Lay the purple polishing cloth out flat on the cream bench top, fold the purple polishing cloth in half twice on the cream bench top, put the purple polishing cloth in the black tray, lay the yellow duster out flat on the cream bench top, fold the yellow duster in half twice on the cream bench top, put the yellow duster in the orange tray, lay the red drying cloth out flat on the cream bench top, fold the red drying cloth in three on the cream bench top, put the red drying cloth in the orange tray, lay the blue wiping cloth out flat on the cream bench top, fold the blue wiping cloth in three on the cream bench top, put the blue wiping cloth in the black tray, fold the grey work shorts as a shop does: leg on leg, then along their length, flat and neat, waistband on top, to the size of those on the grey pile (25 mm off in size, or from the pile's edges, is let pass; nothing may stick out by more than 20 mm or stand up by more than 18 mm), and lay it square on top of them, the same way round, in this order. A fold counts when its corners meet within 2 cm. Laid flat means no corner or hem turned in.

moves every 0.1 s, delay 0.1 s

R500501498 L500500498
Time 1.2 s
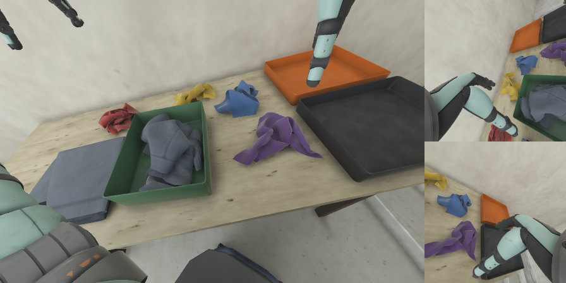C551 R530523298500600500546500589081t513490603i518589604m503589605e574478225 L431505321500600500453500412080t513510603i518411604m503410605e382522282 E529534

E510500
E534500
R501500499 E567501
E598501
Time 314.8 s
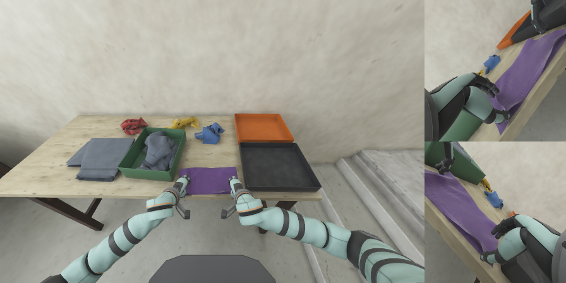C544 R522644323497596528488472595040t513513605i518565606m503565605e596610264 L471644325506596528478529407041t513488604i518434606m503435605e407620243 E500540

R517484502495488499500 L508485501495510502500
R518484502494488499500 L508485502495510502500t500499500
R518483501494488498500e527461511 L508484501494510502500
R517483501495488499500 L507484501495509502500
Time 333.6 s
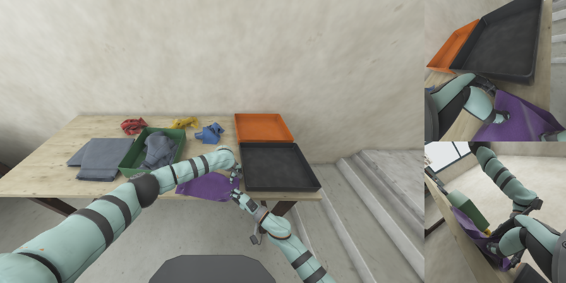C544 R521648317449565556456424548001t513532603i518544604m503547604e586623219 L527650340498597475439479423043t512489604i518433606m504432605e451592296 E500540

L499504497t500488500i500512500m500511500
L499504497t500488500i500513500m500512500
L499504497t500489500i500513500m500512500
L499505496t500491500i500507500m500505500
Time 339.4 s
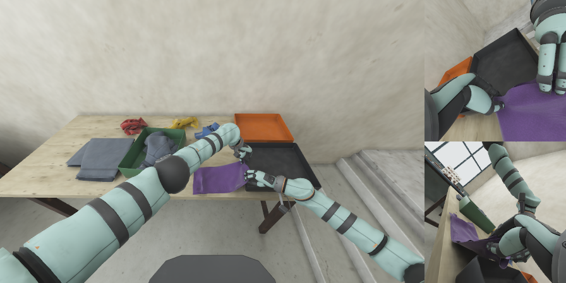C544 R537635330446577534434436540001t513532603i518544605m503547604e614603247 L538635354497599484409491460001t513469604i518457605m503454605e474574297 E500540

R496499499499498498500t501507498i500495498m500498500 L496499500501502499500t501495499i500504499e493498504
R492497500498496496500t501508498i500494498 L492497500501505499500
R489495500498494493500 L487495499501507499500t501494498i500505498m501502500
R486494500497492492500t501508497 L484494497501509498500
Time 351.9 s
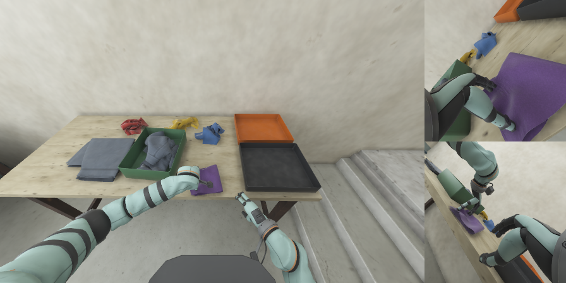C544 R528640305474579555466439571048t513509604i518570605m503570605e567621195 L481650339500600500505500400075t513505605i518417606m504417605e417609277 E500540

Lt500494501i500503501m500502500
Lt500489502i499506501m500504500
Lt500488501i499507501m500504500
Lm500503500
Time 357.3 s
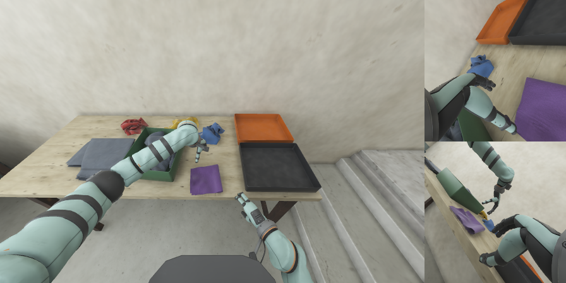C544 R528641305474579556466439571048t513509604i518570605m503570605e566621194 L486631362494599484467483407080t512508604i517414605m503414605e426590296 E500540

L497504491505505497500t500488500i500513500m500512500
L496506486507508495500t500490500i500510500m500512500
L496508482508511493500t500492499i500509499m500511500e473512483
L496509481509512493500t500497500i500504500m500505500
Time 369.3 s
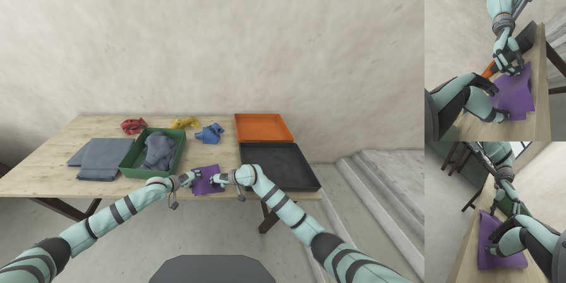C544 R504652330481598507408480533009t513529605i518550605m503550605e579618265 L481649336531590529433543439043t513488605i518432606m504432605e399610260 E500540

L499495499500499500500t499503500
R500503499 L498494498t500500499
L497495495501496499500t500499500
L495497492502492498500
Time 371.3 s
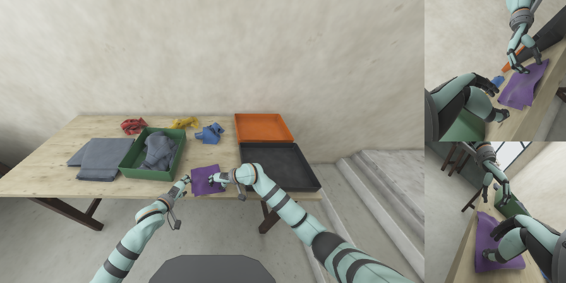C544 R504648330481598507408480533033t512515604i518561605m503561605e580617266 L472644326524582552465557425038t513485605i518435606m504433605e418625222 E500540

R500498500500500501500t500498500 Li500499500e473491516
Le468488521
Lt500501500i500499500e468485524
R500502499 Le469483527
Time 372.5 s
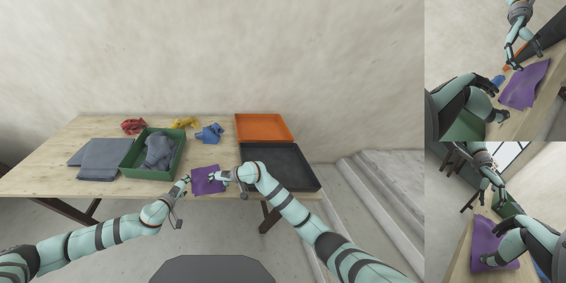C544 R506645329479598508409478535048t512509604i518570605m503570605e582617264 L473644327521583551468555423040t513487605i518434605m504435605e390604256 E500540

R525489486503508506500 L515495505487490504500e521506520
R525490487503508506500 L514495506487490504500
R525491487503508506500 L513496506487490503500
R526491487503508506500 L513497506487489503500
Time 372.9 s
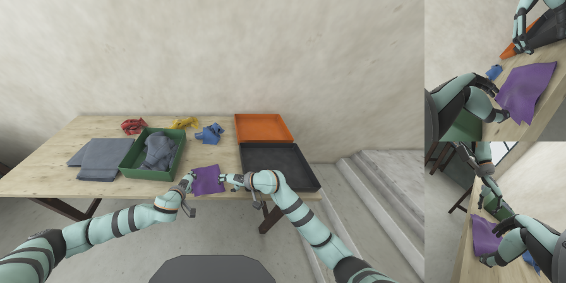C544 R516639324472595516416468544048t512509604i518570605m503570605e589620251 L479642329510593536478538410040t513487605i518434605m504435605e399607264 E500540

R525492486503507507500 L514498505487489504500
R521500484505507508500 L516501505487489503500
R517509483506506509500 L518506504488488501500e539511510
R512516481507506510500 L518510503489487501500
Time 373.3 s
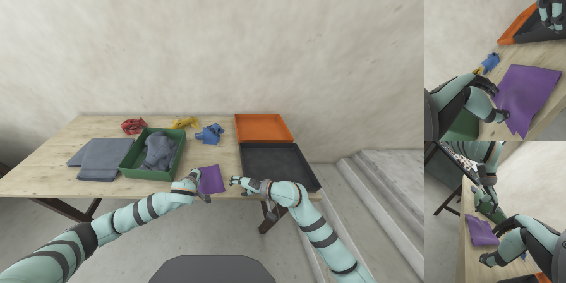C544 R526636319464590525425456550048t512509604i518570605m503570605e593621235 L485641332502598518493518402040t513487605i518434605m504435605e414613269 E500540

R508519481508506510500 L518511503491487500500
R506517484507504508500 L515510502493489500500
R505513489504503506500 L510508501495493500500
R502507495502502503500 L505506501497496500500
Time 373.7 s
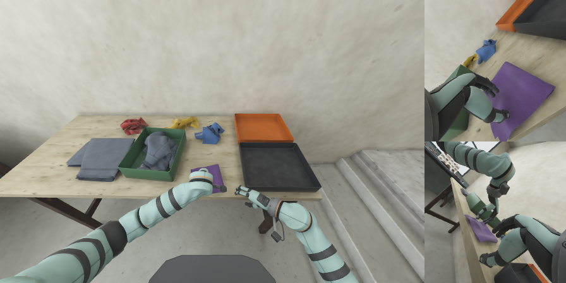C544 R531642311454580538438440550048t512509604i518570605m503570605e589621215 L493645333500600502513502401040t513487605i518434605m504435605e432616271 E500540

R500504498
hold
hold
L501507499
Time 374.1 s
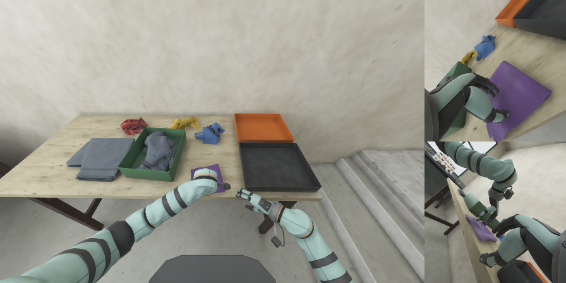C544 R531643310453579539439439550048t512509604i518570605m503570605e589621214 L494646333500600500515500401040t513487605i518434605m504435605e434616271 E500540

L502511499500501500500
L501511499
L500509499
L500508499
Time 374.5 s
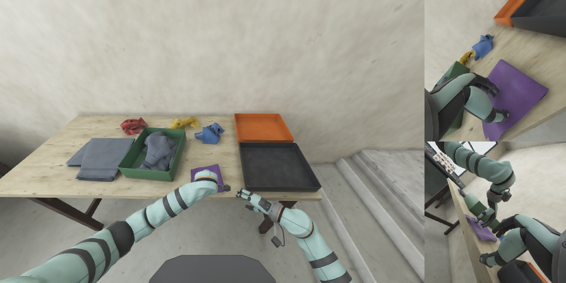C544 R531643310453579539439439550048t512509604i518570605m503570605e589621214 L494649333500600500514500401040t513487605i518434605m504435605e433616271 E500540

L500508500
hold
L500503499
hold
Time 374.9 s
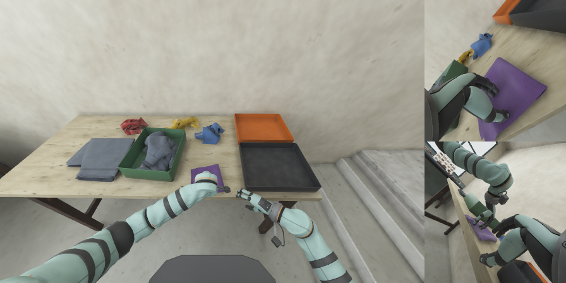C544 R531643310453579539439439550048t512509604i518570605m503570605e589621214 L494652333500600500514500401040t513487605i518434605m504435605e433617271 E500540

hold
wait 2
L500503500
L500504500
L499505499
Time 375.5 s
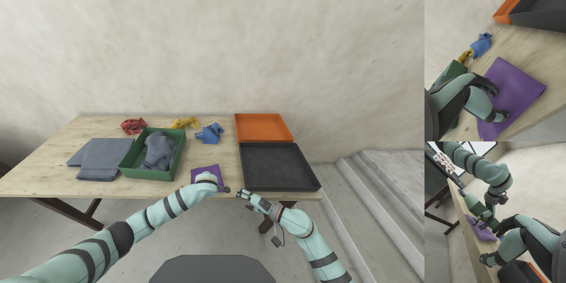C544 R531643310453579539439439550048t512509604i518570605m503570605e589621214 L494652333500600500514500401040t513487605i518434605m504435605e433617271 E500540

L499505499
hold
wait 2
L499502499
L498499499
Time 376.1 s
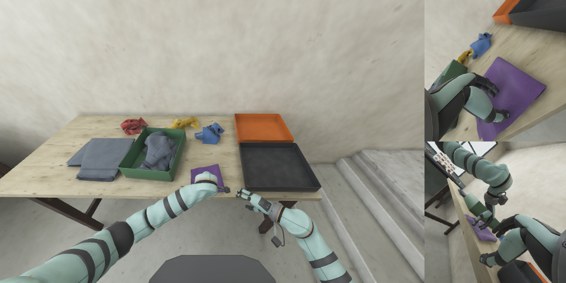C544 R531643310453579539439439550048t512509604i518570605m503570605e589621214 L494652333500600500514500401040t513487604i518434605m504435605e433617271 E500540

L497496499
L497495499
hold
L500500500
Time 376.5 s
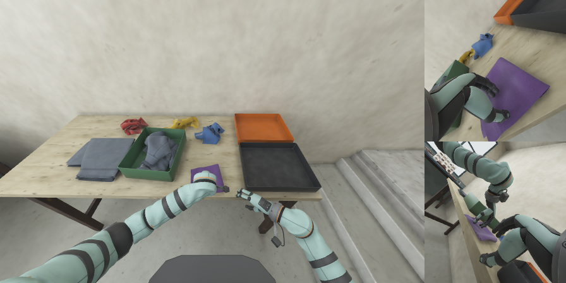C544 R531643310453579539439439550048t512509604i518570605m503570605e589621214 L493650333500600500514500401040t513487604i518434605m504435605e433617271 E500540

L500501500
hold
L499502499
L495501499
L491501499
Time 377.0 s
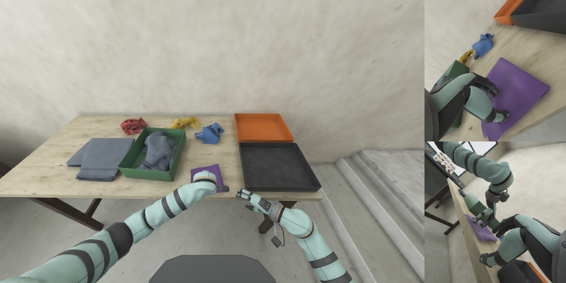C544 R531643310453579539439439550048t512509604i518570605m503570605e589621214 L493650333500600500514500401040t513487604i518434605m504435605e433617271 E500540

L493503499500499500500
L496506500
L498508500
L499508500
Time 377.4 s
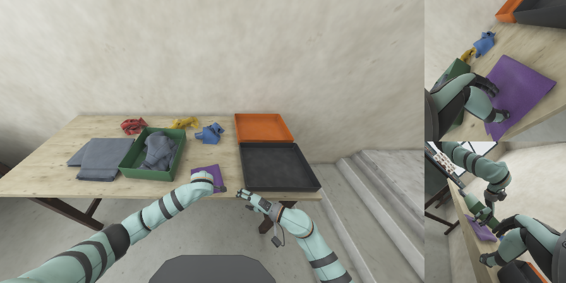C544 R531643310453579539439439550048t512509604i518570605m503570605e589621214 L491650333500600500515500401040t513487604i518434605m504435605e431617270 E500540

L500505500
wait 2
L500503500
hold
L500504499
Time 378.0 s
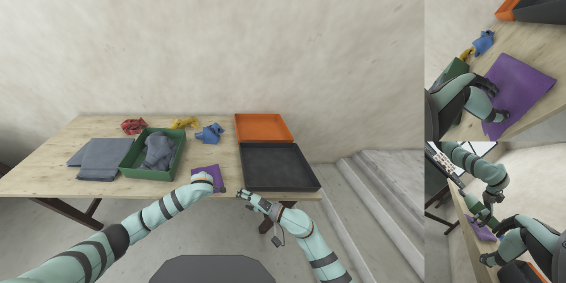C544 R531643310453579539439439550048t512509604i518570605m503570605e589621214 L490652333500600500515500401040t512487604i518434605m504435605e431617270 E500540

hold
Lm500499500
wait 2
L500505500
Lm500499501
Lt501499500
hold
Lt502499500
L499502499
L498499499
L498497500501501500500
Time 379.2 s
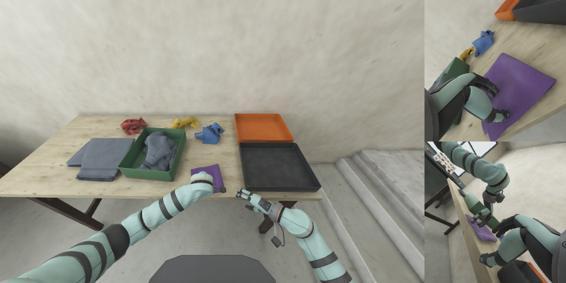C544 R531643310453579539439439550048t512509604i518570605m503570605e589621214 L490652333500600500515500401040t513487604i518434605m503434606e431617270 E500540

L498495499t499500500
L498496499m500501499
hold
hold
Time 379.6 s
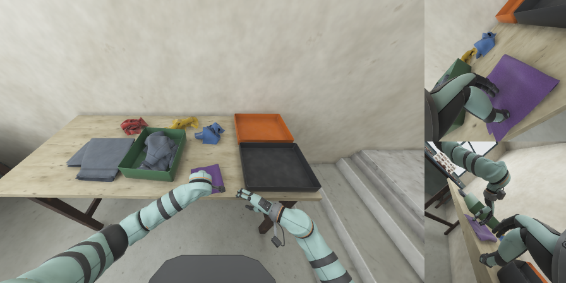C544 R531643310453579539439439550048t512509604i518570605m503570605e589621214 L490650333500600501514501401039t513486604i518434605m503435605e430617269 E500540

L495501499
L490500499499500500500
L491503499
L496506500
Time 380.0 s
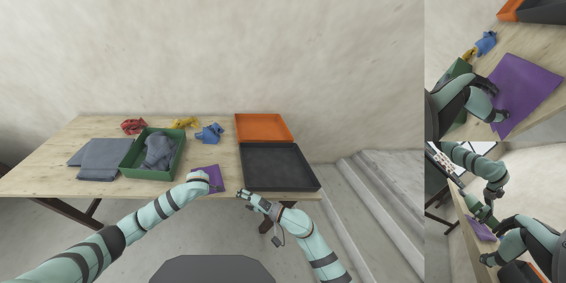C544 R531643310453579539439439550048t512509604i518570605m503570605e589621214 L487649333500600500514500401039t513486604i518434605m503435605e428617269 E500540

L499507500
L499507500
hold
L500503499
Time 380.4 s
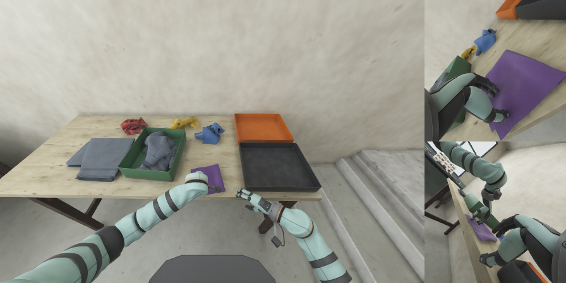C544 R531643310453579539439439550048t512509604i518570605m503570605e589621214 L486651333500600500514500401039t513486604i518434605m503435605e427617268 E500540

L500502499
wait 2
L500503500
L500504500
L500504499
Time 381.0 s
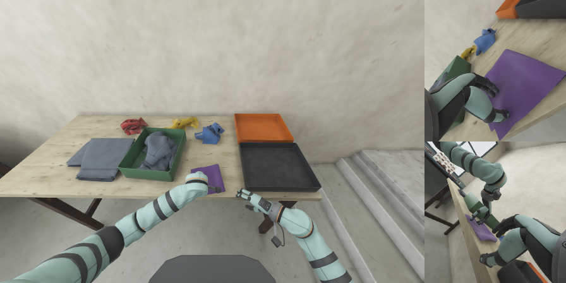C544 R531643310453579539439439550048t512509604i518570605m503570605e589621214 L486652333500600500514500401039t513486604i518434605m503435605e427617268 E500540

L500505499
hold
Lm500499501
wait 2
L499502500
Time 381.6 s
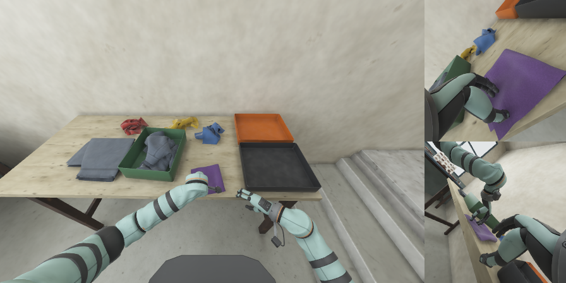C544 R531643310453579539439439550048t512509604i518570605m503570605e589621214 L486652333500600500514500401039t512486604i518434605m503435605e427617268 E500540

L499499500500499500500t500501500
L499496500
L499495500
hold
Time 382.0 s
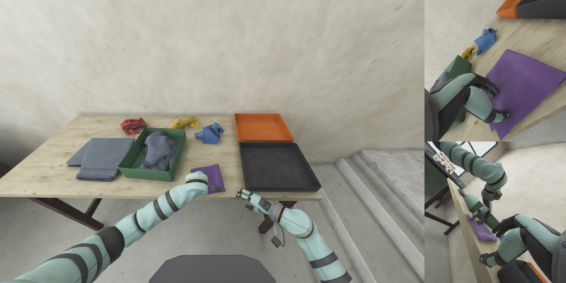C544 R531643310453579539439439550048t512509604i518570605m503570605e589621214 L486651333500600500515500401040t512487604i518434605m503434606e427617268 E500540

L500501499
hold
hold
Re510496504
Re521491508
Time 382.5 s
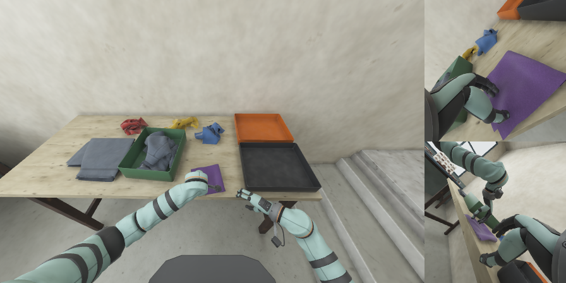C544 R531643310453579539439439550048t512509604i518570605m503570605e589621214 L486650333500600500515500401040t512487604i518434605m503434606e428618268 E500540

Re526488511
Re525488512
R495503498501501501500e511495505 L499499500
R489505497502503502500 L499496500
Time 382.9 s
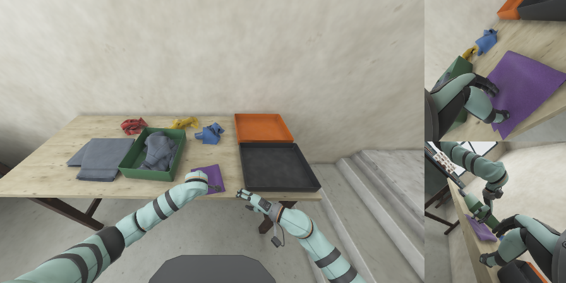C544 R531643310453579539439439550048t512509604i518570605m503570605e599617219 L486650333500600500515500401040t512487604i518434605m503434606e428618268 E500540

R483507496503506503500 L499492500
R479508495504508504500 L499489500
R477508494504509504500 L499488500
R477508494504509503500 L500488500
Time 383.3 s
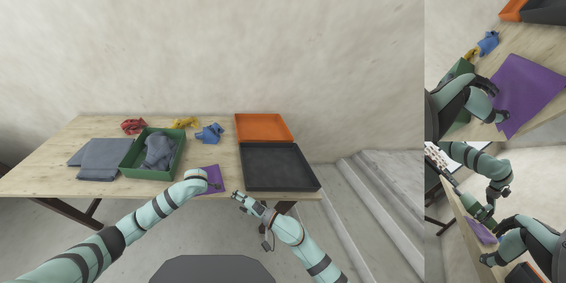C544 R524645309453575546446434553048t512509604i518570605m503570605e592620214 L486646333500600500515500401040t512487604i518434605m503434606e428618268 E500540

R479509494504508503500 L501489504500501500500
R480510494504507503500e498501502 L502490508499503500500e502493511
R482509495503507502500 L503492514497504500500
R485507496503506502500 L504495520495505500500
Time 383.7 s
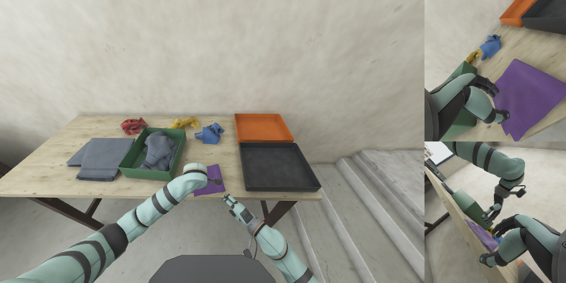C544 R515648307456570557456428554048t512509604i518570605m503570605e584623211 L486640335500600499513499401040t512487604i518434605m503434606e430616271 E500540

R486506496503506502500 L505496522494506500500
R487507496502506501500 L505496524495506500500
R485506495502506501500 L504495524495506500500
R485506495502506502500 L503495523495506499500
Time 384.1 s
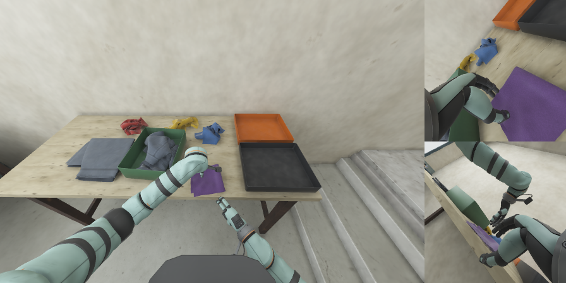C544 R508650306460566563464425556048t512509604i518570605m503570605e583623213 L488637344499600491504491401040t512487604i518434605m503434606e432610280 E500540

R486505496503506502500 L504496523495506499500
R487505496503506501500 L504496523495506500500
R489506496502504501500 L503496519496505500500
R492505496501503501500 L502497513498503500500
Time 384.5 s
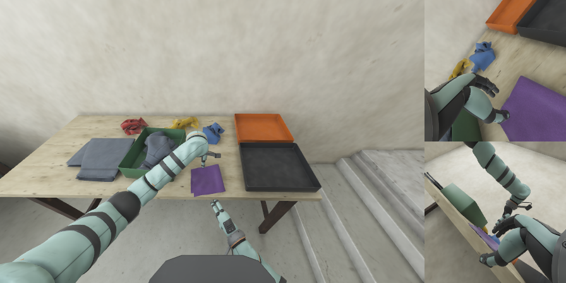C544 R503652304465563570471422556048t512509604i518570605m503570605e578625213 L490635355498598482495482402040t512487604i518434605m503434606e437602289 E500540

R496503497 L501499507499502500500
hold
hold
hold
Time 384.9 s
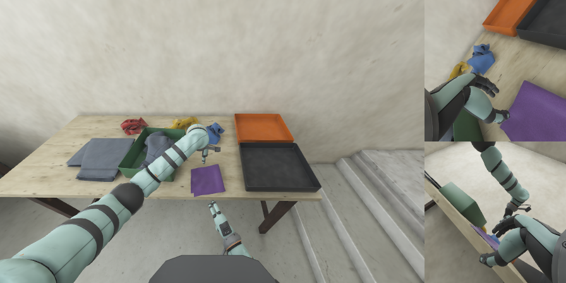C544 R500653303466562571473421556048t512509604i518570605m503570605e575626213 L491634359497598479492479403040t512487604i518434605m503434606e439599292 E500540

R500499502497501499500t500496500i500504500m500504500 L497502495502502499500t500495500i500505500m500506499
R501495505495501497500t500493500i500507500m500507500 L494502490504505499500e482507493
R501493505493501496500e461496470 L491502487505508499500t500495500m500505500
R502484507495502499500e480499488 L489502485505509498500t500499500i500501500m500501500
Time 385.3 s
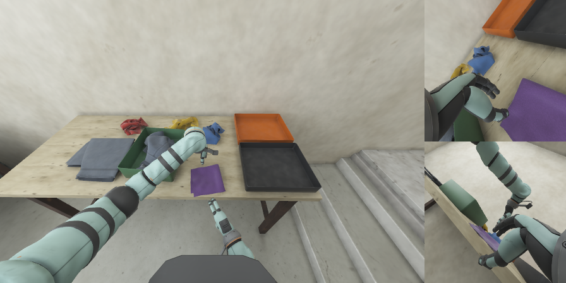C544 R501651305469567567471426561058t512504604i518575605m503575605e571625209 L489634356497599484486483402032t512483604i518439605m503439605e435600290 E500540

R504482508496502498500e532504529 L489502484505509498500t500496500i500502500m500501500
R506488509492502495500e545504545 L489503483506511498500t500499500m500501500
R507488510489502495500 L488503482507513498500t500498500
R503486511488501495500 L485504480507513498500t501493499i500504500m500503500
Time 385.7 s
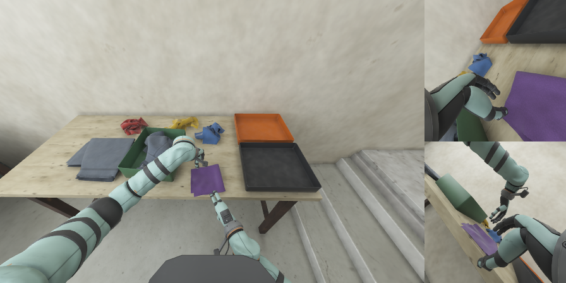C544 R503644309474575561471433569062t512502604i518576605m503576605e575626215 L484634349498600494470493405028t513481604i518441605m503440605e423605283 E500540

R501488512487501495500 L486506479507513497500t500498500i500501500m500501500
R500495518486502495500 L492507482506512496500t500501500
R498502523486502495500 L497509485506510496500m500499500
R497504525485502495500 L500511485506510496500i500499500
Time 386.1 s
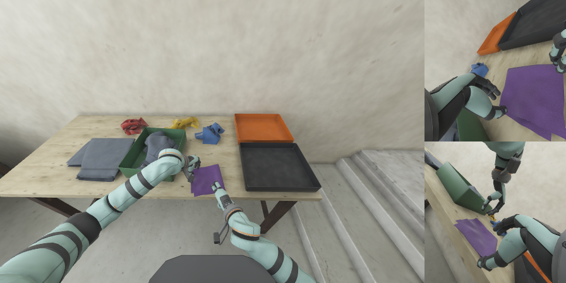C544 R504640316482587546468451581062t512502604i518576605m503577605e578627230 L480636342503600505453505412024t513479604i518442605m503442605e412608275 E500540

R497504525485502494500e482499537 L500511485505510496500
R496504524485501494500e485496541 L499511486505510496500
R496503524485502495500e487492543 L499511486506511495500
R497503524485502495500e488489543 L499511487506511495500
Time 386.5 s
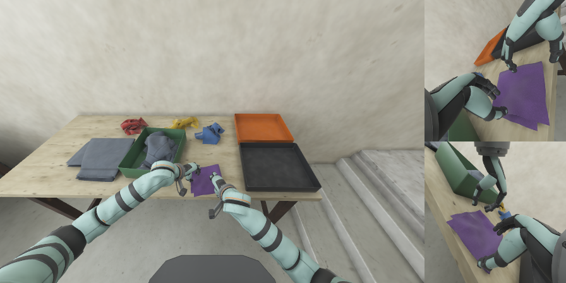C544 R502642326491596525466474590062t512502604i518576605m503577605e571626247 L480640335510599512440516421026t513480604i518441605m503441605e405609267 E500540

R498504524485502495500e490486542 L499511487505510496500
R498505522486501495500e491484539 L499511487505509496500
R498506519489501495500e494483534 L499511489505508496500
R499510512494501497500e502486524 L500512493
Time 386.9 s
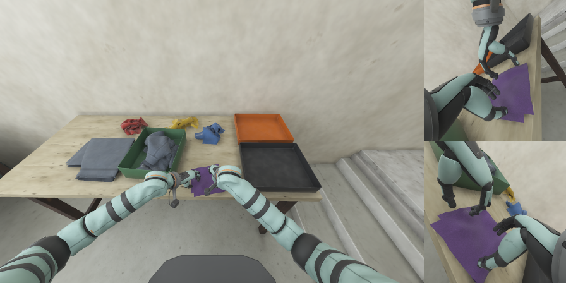C544 R502643336499600503467497594062t512502604i518576605m503577605e566620265 L480644330519596519431526433026t513480604i518441605m503441605e399609260 E500540

R499513505e508491515 L500512497
R499514502 L501512499500501500500
R500513502500500501500 L501511499
R500511501 L501509499
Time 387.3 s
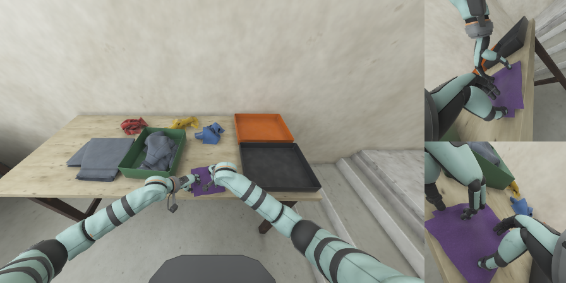C544 R501649339501600500468501595062t512502604i518576605m503577605e567616272 L480649329520596519429528436026t513480604i518441605m503441605e398610258 E500540

R500509500 L501507499
R500506499 L500505499
R500505499 L500504499
hold
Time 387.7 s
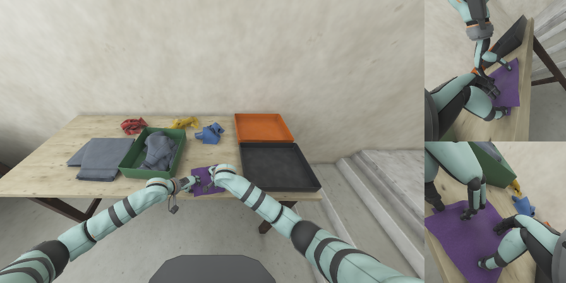C544 R501652339500600500468500595062t512502604i518576605m503577605e567616272 L480651329521596519429528436026t513480604i518441605m503441605e399610258 E500540

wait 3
Lt500502501
hold
hold
R501502499
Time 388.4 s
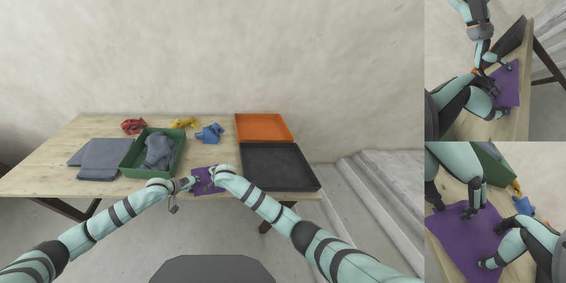C544 R501652339500600500468500595062t512502604i518576605m503577605e567616272 L480651329520596519429528436025t513479605i518441605m503441605e399610258 E500540

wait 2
Rt501500501 Lt500503500
hold
R500503499
Lt501503501
Ri500499500m500499500
Rt500504500i500496500m500498500
Rt500509500i500493500m500496500
Rt501512500i500492500m500495500
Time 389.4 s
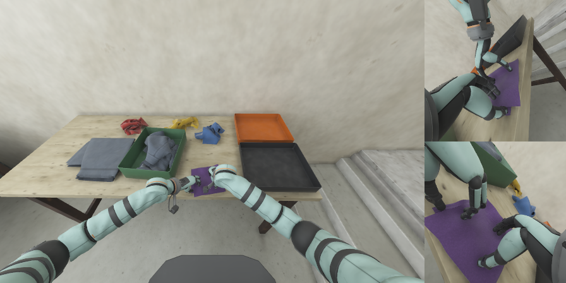C544 R501652339500600500468500595059t513503605i518574605m503576605e567616272 L480651329520596519429528436026t513480605i518441605m503441605e399610258 E500540

Rt501509500
Rt500505500m500496500 Lt501504500
R500504500i500498500m500496500
hold
Rt500502500
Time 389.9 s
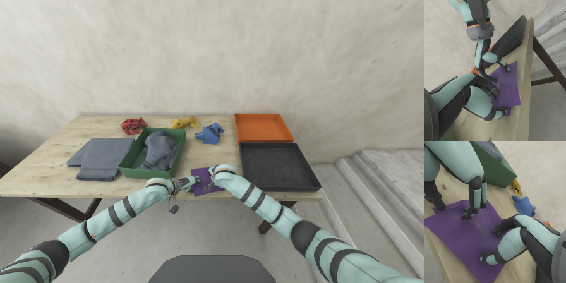C544 R501652339500600499468501595046t513509605i518567605m504570605e567616272 L480651329520596519429528436026t513480604i518441605m503441605e399610258 E500540

Rm500498500
Rt500501499
hold
Lt500504501
Rt500502500m500498500
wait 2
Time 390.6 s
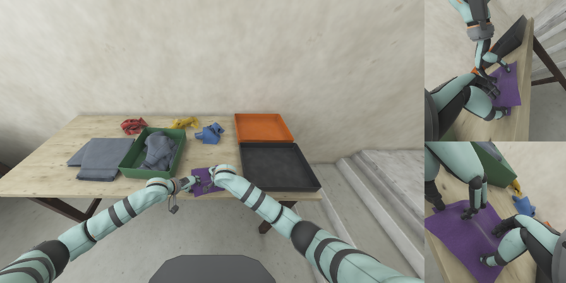C544 R501652339500600500468500595046t512509604i518566605m504568605e567616272 L480651329520596519429528436026t513480604i518441605m503441605e399610258 E500540

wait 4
R501503500499500499500
R500503500497500499500
hold
hold
